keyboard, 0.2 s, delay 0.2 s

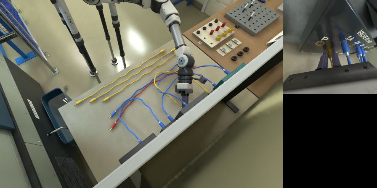R 205 683 246, -1 45 -89, -52 -77 -38, 14. Base. Camera 769, -1 90 43, 100 1 0

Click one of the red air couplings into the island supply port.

> z10
